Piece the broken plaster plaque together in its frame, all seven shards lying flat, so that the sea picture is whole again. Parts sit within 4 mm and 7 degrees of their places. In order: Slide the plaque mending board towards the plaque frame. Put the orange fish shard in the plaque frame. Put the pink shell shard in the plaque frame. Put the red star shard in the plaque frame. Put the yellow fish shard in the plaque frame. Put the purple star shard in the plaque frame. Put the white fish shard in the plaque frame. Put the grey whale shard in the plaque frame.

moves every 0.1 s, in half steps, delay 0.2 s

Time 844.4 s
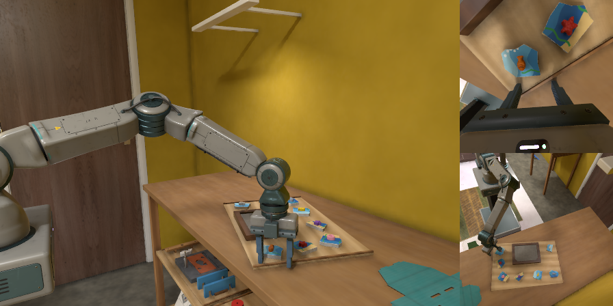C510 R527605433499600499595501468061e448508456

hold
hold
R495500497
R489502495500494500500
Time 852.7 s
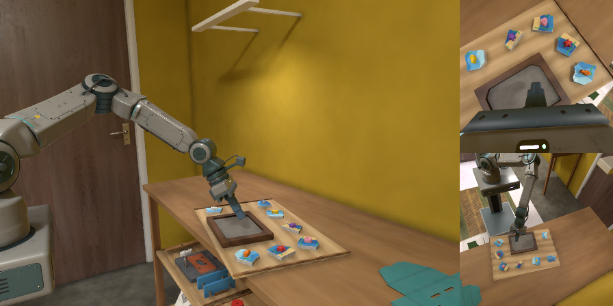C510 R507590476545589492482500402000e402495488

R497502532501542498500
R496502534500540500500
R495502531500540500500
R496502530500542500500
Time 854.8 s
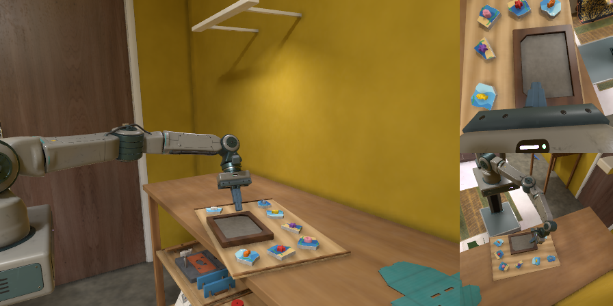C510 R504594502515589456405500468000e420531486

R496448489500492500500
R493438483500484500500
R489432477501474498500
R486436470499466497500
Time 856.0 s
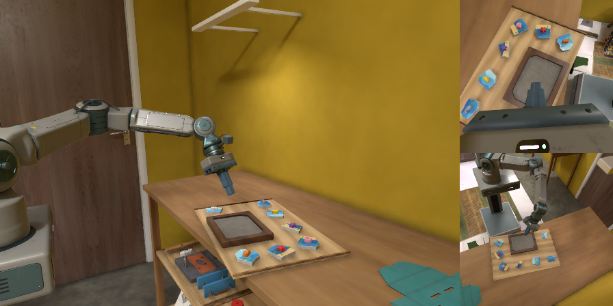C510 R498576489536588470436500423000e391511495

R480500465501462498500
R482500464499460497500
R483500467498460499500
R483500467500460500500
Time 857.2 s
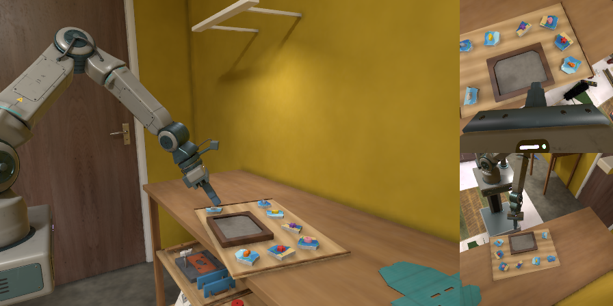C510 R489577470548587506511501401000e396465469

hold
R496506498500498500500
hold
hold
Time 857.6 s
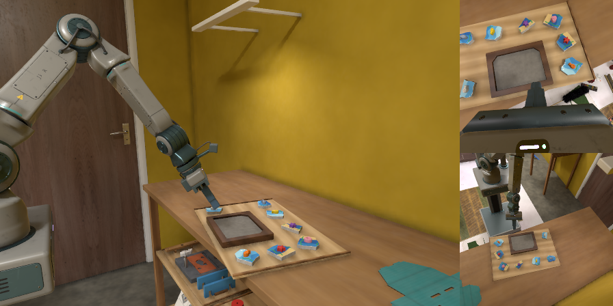C510 R489579468547588509517500402000e403459459

hold
hold
hold
R497506496
hold
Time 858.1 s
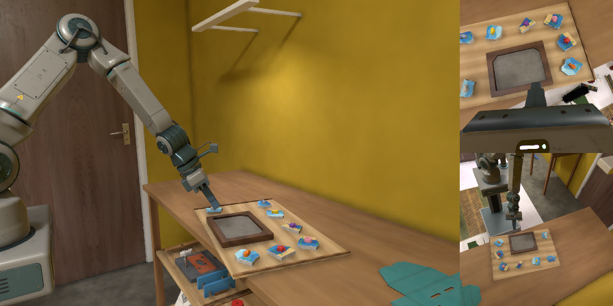C510 R489579468547588509518500402000e403459459

R496506496
hold
hold
hold
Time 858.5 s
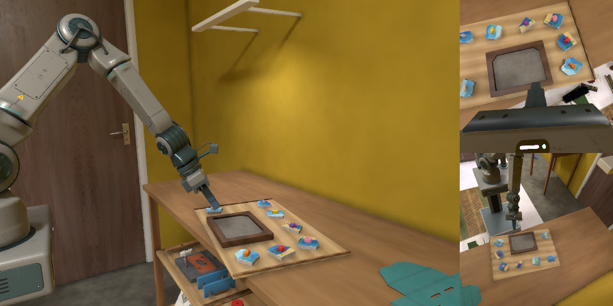C510 R489579468547588509518500402000e404459459

R500498496
R502492492500496500500
R508488479500486500500e513494484
R516490468500476500500e524492474
R526494457500470500500
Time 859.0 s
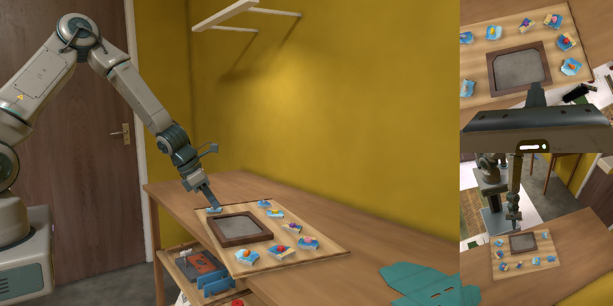C510 R489578468547588509519500402000e404458459

R530498455500464500500
R529500452500462500500
R528502449500462500500
R526506448500462500500
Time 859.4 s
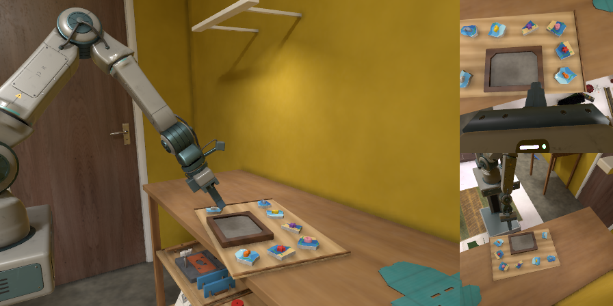C510 R494577461544588518538500407000e409457453

R527512446499462502500
R527520446499462502500
R529530447500462500500
R527546451500462500500
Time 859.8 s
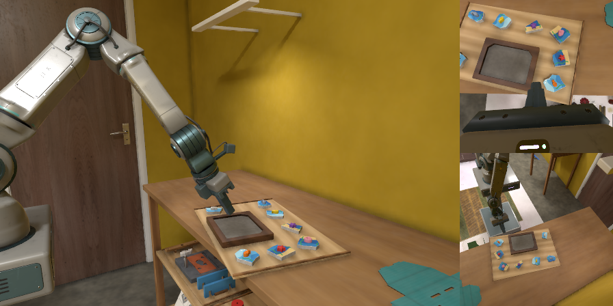C510 R501577451538588529561500421000e419459448

R524558456500466500527
R518562469499474502500
R510556480500484500500
R502542492e531540505
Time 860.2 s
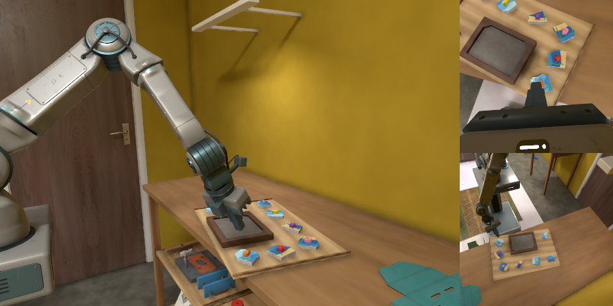C510 R507586441528589537579500439012e433468443

R499528497
hold
R498506499
hold
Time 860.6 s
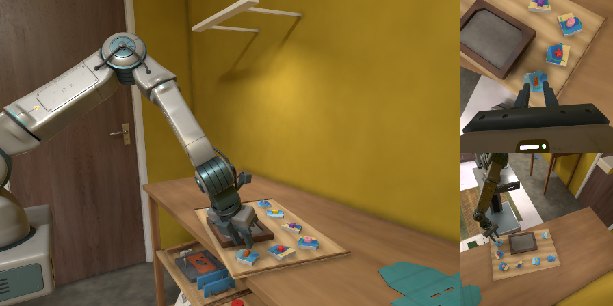C510 R508595439525589539584500445027e439475443

hold
R498500499
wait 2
R498498499
R499496502
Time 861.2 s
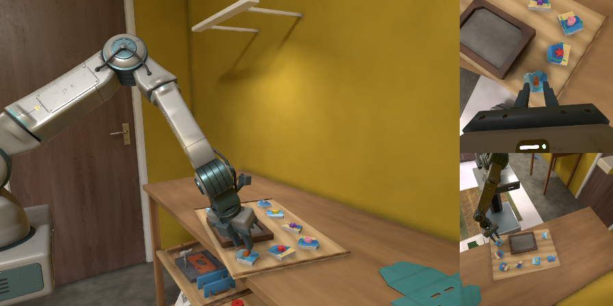C510 R508595439526589539583500445027e440476443

hold
R498500499
hold
hold
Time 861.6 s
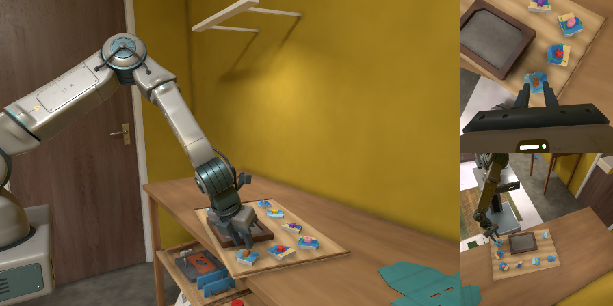C510 R508594440526589539583500445027e439475443

R502510505502500501500
R506518510
R505526512
R504528509
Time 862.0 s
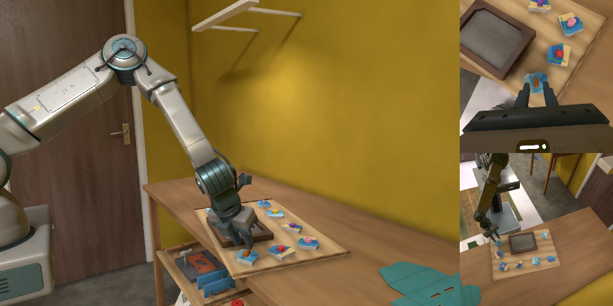C510 R509595440525588539583501445027e440476443

R502524505
R501520503
R500512500
hold
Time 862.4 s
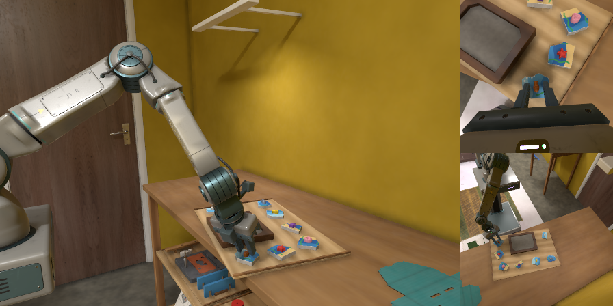C510 R510600442525588539583501445027e442480444

R498502499
R498502499500498500473
hold
R498500499500500500500
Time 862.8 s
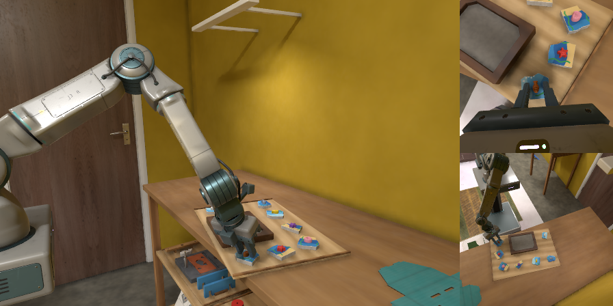C510 R510601442525588539583501445027e443481444

hold
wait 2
R498488499
R499472502500502500500
R497454510500512500500
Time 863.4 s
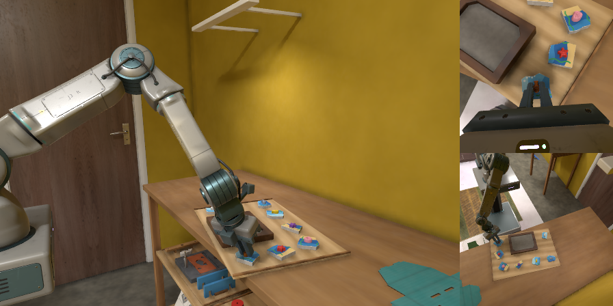C510 R510601442525588539584501445012e443481444

R495446520500522500500
R495454531500532500500
R497472537500536500500
R496492538500540500500
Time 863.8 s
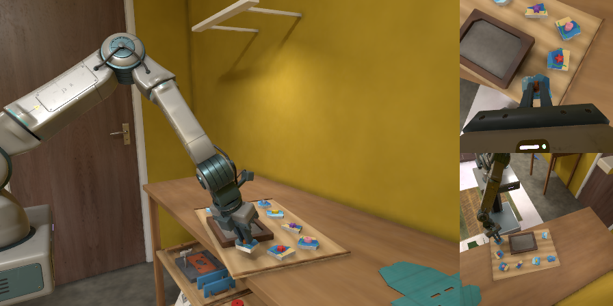C510 R510592444529588537578501437012e438474445

R497500537500542500500
R494502538500542500500
R494502538501540498500
R494500538501540498500e470506537
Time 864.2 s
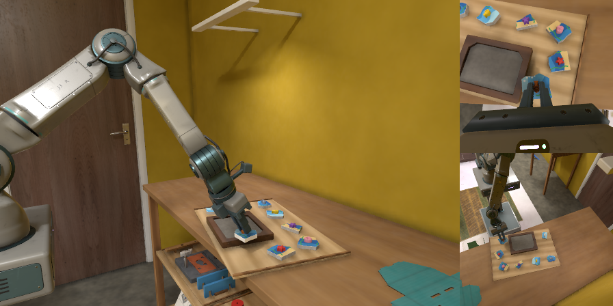C510 R509590451537589529560501420012e430471451

R494500535500540500500
R494502535498542499500
R495502536498542499500
R497504537500540500500e460538570
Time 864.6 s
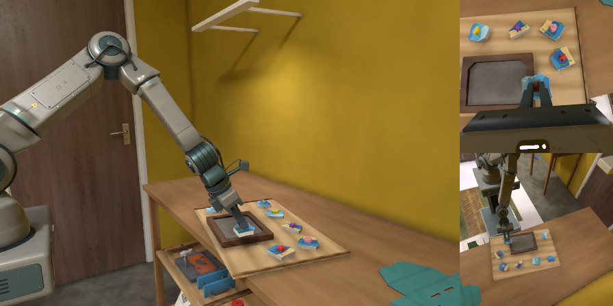C510 R508590459543588517535501406012e424471457

R498504535500540500500e443564599
R495506536500542500500e430586612
R493504537501544498500e430596603
R494504538501544498500
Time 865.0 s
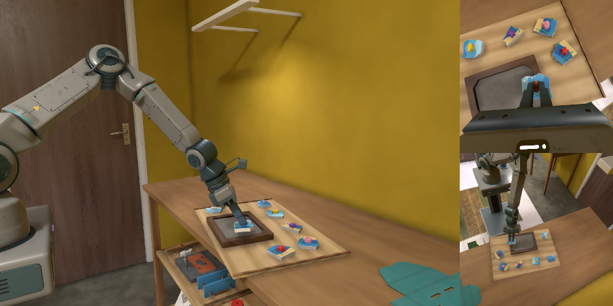C510 R508590467546589502504501400012e416476469

R496500538501542498500
R497500537500542500500
R498500535500542500500
R498502535500542500500
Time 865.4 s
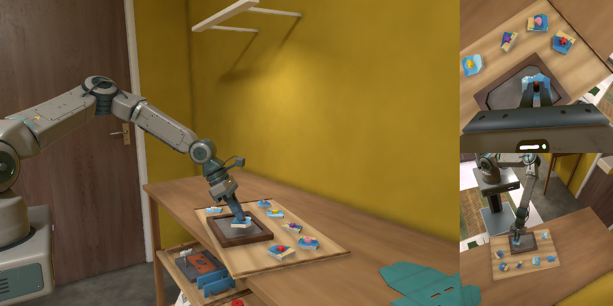C510 R507591475545588489475501403012e402495487

R500500536501542498500
R498500535501542498500
R498502535500542500500
R497504537500542500500
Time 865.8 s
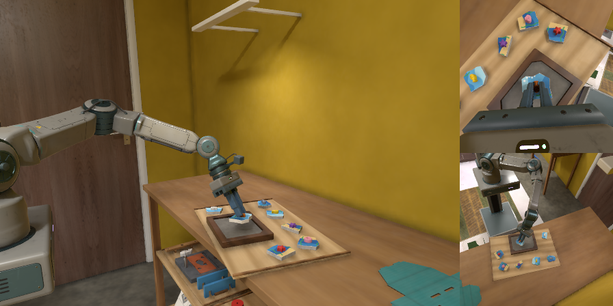C510 R506590483541588476448501415012e398511494

R497502537500542500500
R495500536501540498500
R495500536503540499500
R495502536502540501500
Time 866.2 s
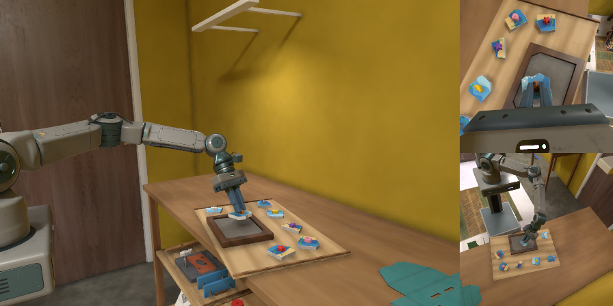C510 R506591491532588465426501433012e401521494

R497504537502540501500
R497512532500538500500
R496516525500532500500
R495518513500520500500
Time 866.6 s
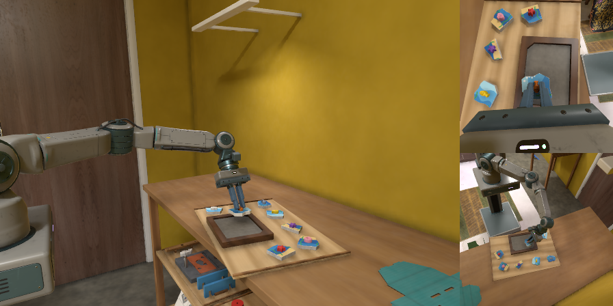C510 R505591499521588458410501456012e411527491

R495514506
R495510502502502501500
hold
hold
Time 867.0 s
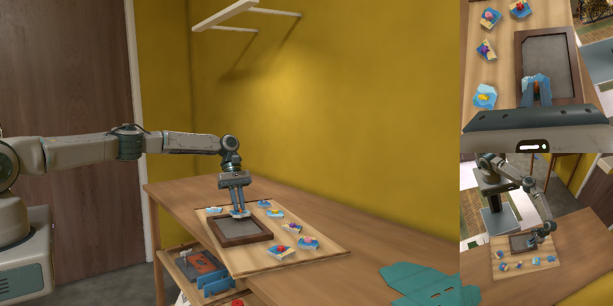C510 R504594502516588455405501468012e419531487

hold
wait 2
R496502498
R496506498
R496512498
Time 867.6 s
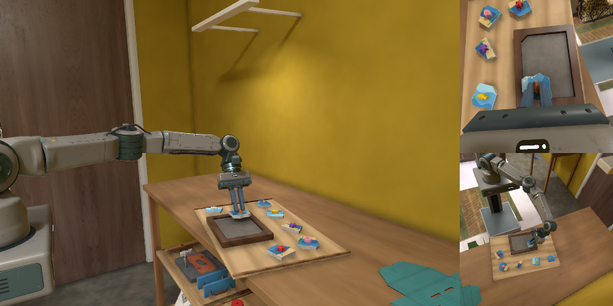C510 R504594502515588456405501468012e419531486

R497512496
R499510497
R500508500
R499506502
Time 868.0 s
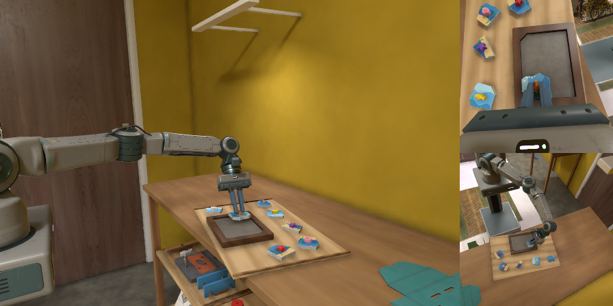C510 R504596502515588456405501468012e419532486

R499506502
R498504499
R499504497501500498500
hold
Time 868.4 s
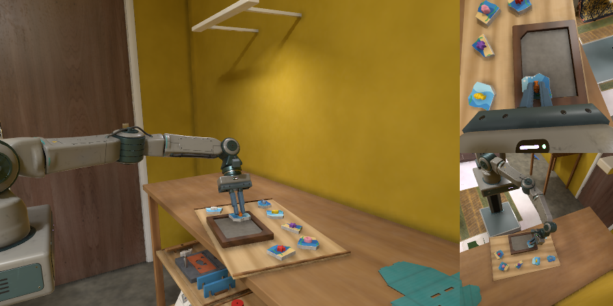C510 R504597503515588456405501468012e420533486

hold
R499502497500500500515
R499502497500500500509
hold
